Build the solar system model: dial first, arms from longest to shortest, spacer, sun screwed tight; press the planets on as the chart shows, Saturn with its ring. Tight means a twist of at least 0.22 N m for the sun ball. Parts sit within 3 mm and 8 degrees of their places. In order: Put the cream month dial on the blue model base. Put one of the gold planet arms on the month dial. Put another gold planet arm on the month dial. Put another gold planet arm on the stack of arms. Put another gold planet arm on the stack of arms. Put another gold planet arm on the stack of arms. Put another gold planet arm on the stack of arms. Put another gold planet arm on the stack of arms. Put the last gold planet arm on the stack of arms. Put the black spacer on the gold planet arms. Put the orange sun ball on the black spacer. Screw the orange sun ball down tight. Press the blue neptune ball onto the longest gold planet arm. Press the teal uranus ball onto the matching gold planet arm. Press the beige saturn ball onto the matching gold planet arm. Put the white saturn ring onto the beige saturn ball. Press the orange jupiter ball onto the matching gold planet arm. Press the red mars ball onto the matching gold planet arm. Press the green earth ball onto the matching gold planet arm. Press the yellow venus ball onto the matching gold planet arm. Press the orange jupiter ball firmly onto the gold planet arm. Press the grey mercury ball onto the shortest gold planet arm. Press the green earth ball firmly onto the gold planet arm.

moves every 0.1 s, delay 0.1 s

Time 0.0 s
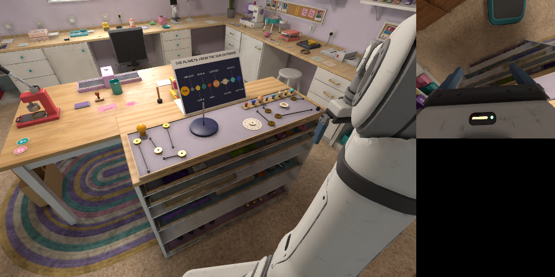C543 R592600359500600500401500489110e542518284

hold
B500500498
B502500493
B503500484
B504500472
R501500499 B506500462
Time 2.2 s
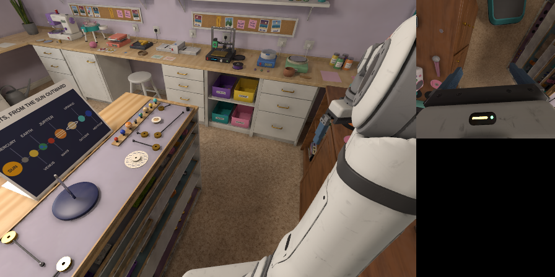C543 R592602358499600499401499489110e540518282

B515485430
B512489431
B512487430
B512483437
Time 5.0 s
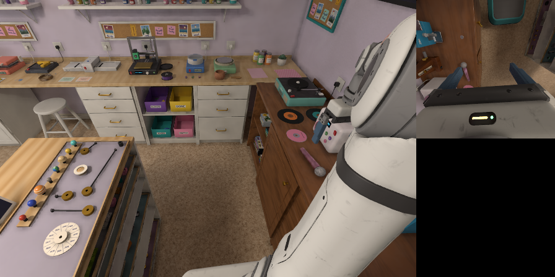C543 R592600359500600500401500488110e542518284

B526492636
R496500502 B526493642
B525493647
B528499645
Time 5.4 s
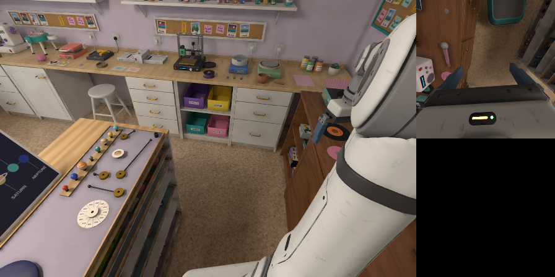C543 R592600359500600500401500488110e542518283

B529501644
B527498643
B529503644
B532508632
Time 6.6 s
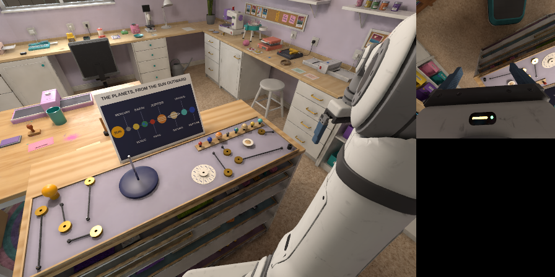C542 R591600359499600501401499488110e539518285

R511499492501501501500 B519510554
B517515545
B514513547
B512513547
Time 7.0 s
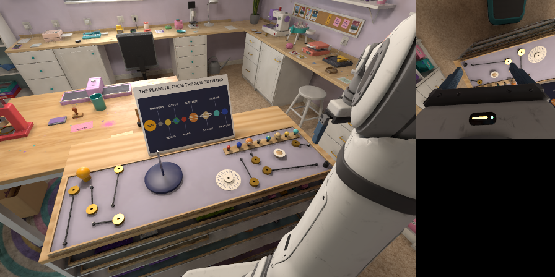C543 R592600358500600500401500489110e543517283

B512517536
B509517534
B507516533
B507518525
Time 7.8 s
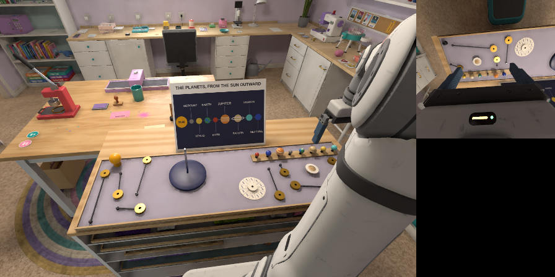C543 R592600359500600500401500489110e541518284

hold
R501500499
hold
hold
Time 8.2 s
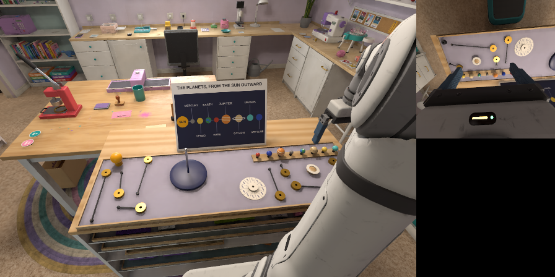C543 R592600359500600500401500489110e541518284

hold
hold
R499500499 B500500500
R494503499499503500500
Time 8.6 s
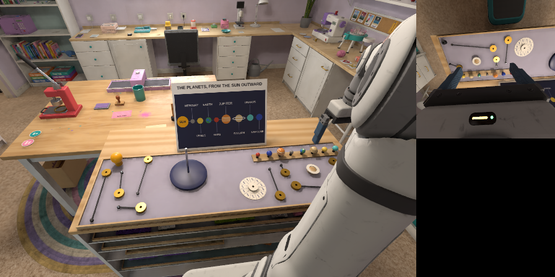C543 R592600359500600500401500489110e542518284

R489506499497506500493
R484509500495509500500
R481512500494511500488
R478515498494513500500
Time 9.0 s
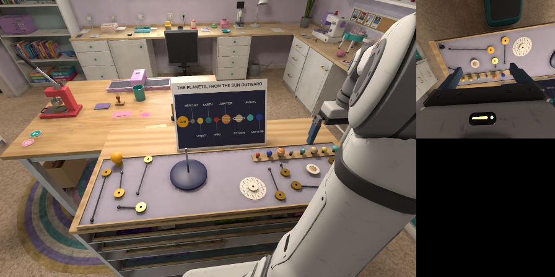C543 R587603358500600496400500497107e541518285

R476516497493514500495
R475516497493514501500
R476516497493514502495
R476515498493515502500
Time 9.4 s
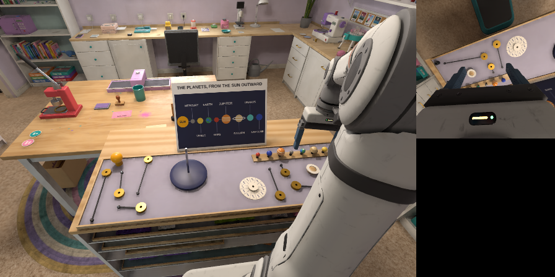C543 R577610357498599486402500518093e540518287

R475515498493515502495
R474515499494514503500
R474515498494514503494
R475515498494514504500
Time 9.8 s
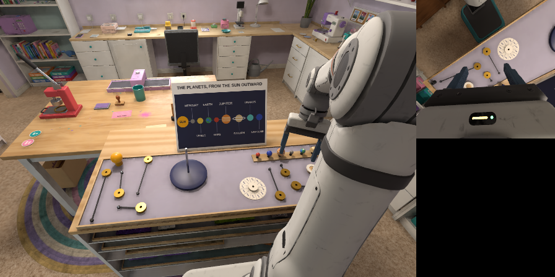C543 R566617357491597477408500539083e540519292

R476516498494514504495
R476516499494515504500
R475516499494515504495
R474516499495514505500
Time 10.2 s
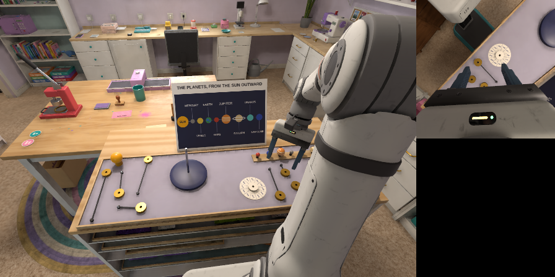C543 R555624356480594471419501558072e541521297

R474516499496514505495
R475518499496515505500
R477521499496514506500
R483526500497511505500
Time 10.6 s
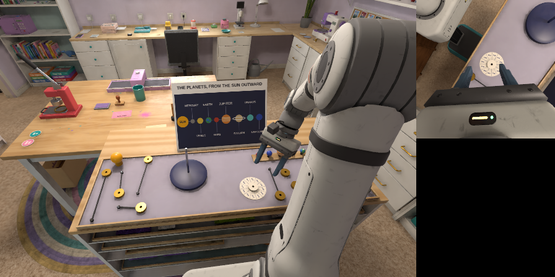C543 R544631355467590471434500575062e541522302

R489529501498507503500
R494528501499504502500
R498524500500501501503
R500518500500500500500
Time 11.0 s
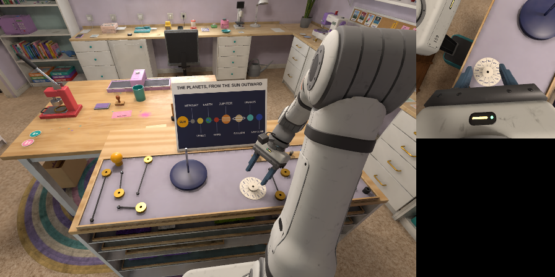C543 R538643356459587472443500582062e544526310

R500511500
R500505499500500500495
hold
hold
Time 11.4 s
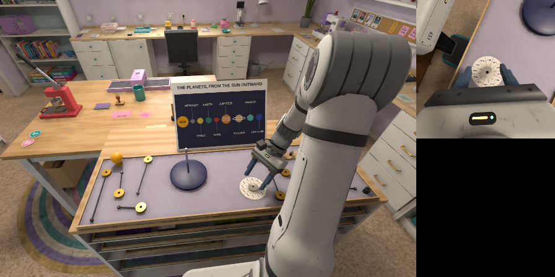C543 R538649355459587471443500582065e545528314

R500500501500500500505
hold
hold
hold
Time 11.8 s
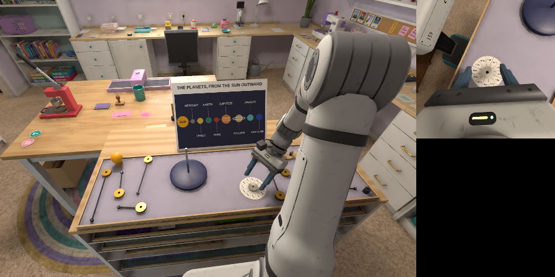C543 R538649356459586471443500582065e545528314

hold
hold
R500505500500500500497
R500511501500500500493
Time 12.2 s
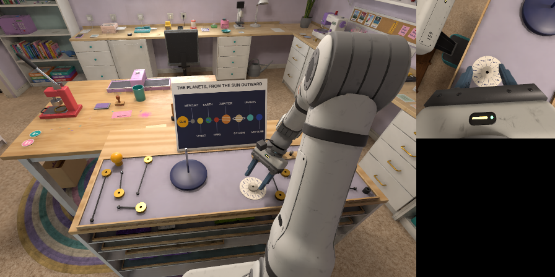C543 R538649356459587471443500582060e545528314

R501516503
R501518504500500500497
R501516502
R500513501
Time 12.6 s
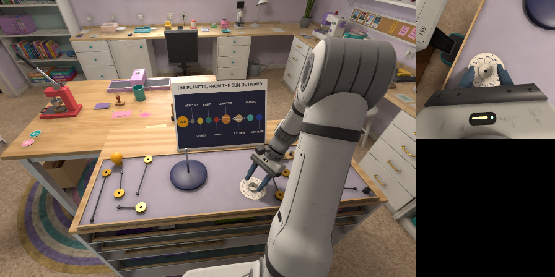C543 R539656357459586471443500582051e546531319

R500510500
R500507500
R500503500
R500502500501500499503
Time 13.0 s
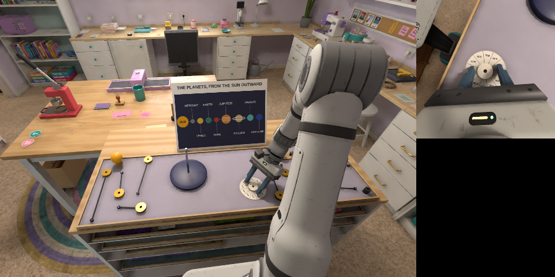C543 R539660357459586471443500582051e547533322

R500502500500500499503
R500501500500500500503
hold
R500502500500500500496
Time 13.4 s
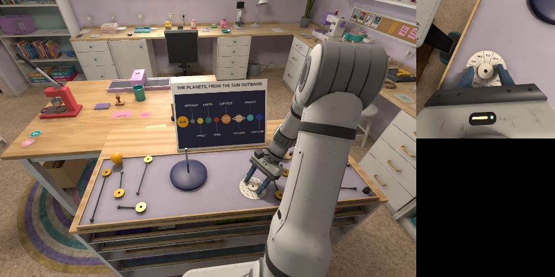C543 R539660357459587472443500582054e547533322

hold
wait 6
R500500500
R500499500500500500460
R500498500500500500460
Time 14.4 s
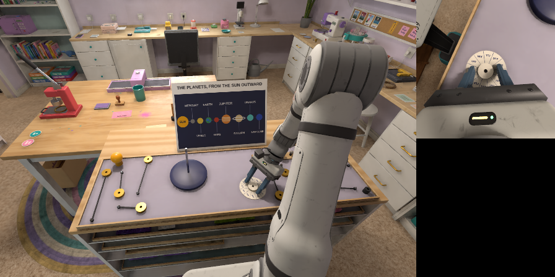C543 R539660357459587471443500582050e547533322

R500498500500500500460
R500499500500500500461
R500500500
hold
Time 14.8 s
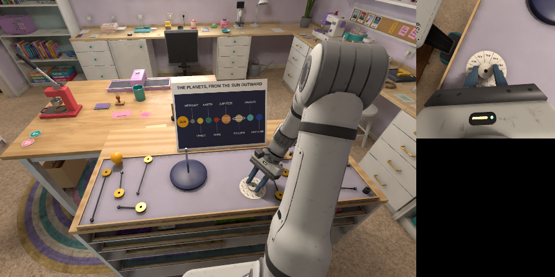C543 R539659357459586471443500582034e547533322

hold
hold
R500495500
R500490500
R500483500
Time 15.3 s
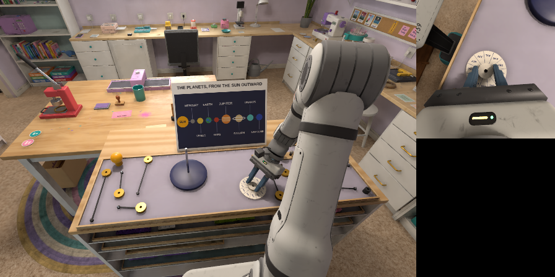C543 R539658357459587471443500582034e547533321

R499478501
R495473505
R490470509
R485467514
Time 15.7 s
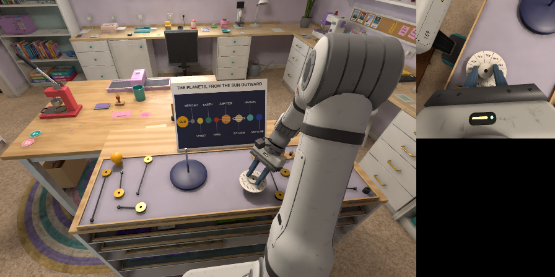C543 R537648359459587472443500582034e545529315

R481467518500500500500
R481468519
R482470518
R482470518
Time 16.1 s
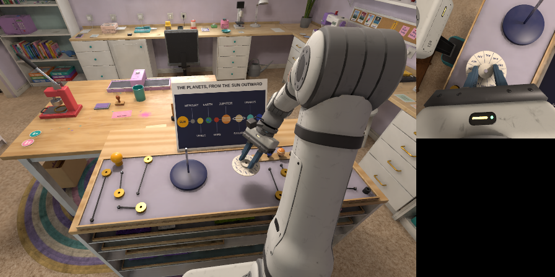C543 R530634366459587472443500582034e540526311

R480470518
R477471515
R475475511
R472481507
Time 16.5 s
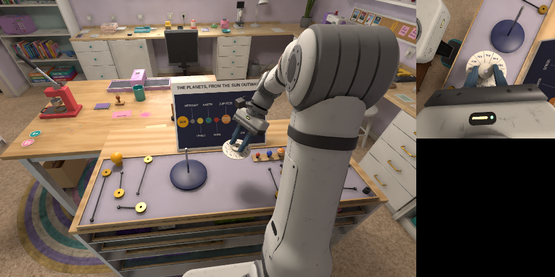C543 R520621373459587472443500582034e536525309

R469486505
R468493501
R468498498
R472500497
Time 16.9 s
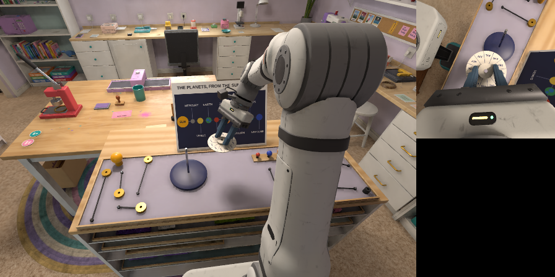C543 R507616375459587471443500582034e531524308

R476499498
R482499499
R488499500
R494499500
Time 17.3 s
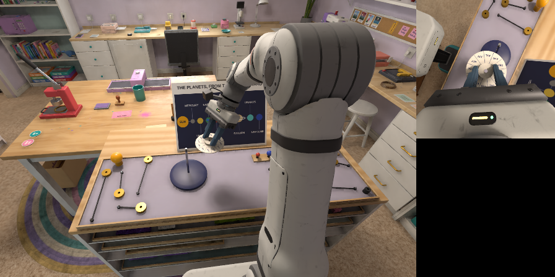C543 R497616374459587471443500582034e528524307

hold
hold
hold
R494501499
R487502499
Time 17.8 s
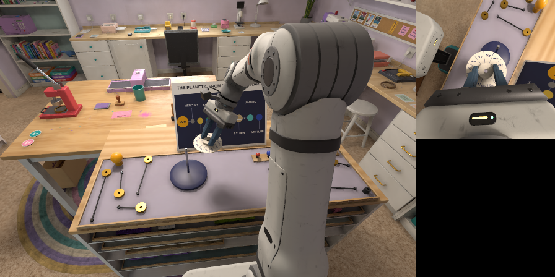C543 R496616374459587472443500582034e527524307

R480502498
R476502499
R473503500
R472504500
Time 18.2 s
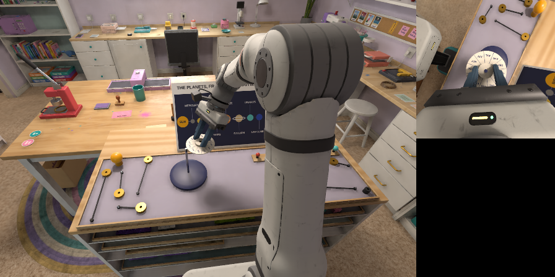C543 R488617373459587471443500582034e525524308

R478505500
R485504499
R491503499
R494502499
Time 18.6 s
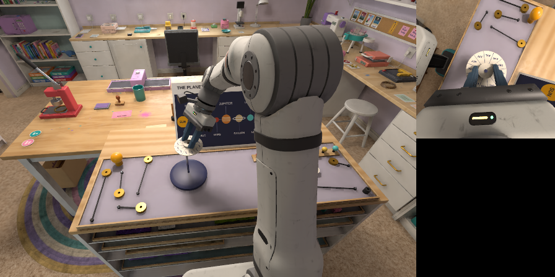C543 R479619373459587471443500582034e521525309

R497501499
hold
hold
hold
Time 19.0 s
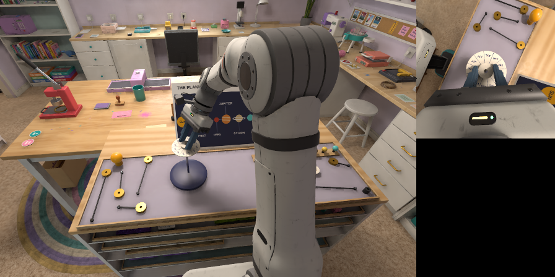C543 R477619373459587472443500582034e520525310

R500501499
R500502498
hold
hold
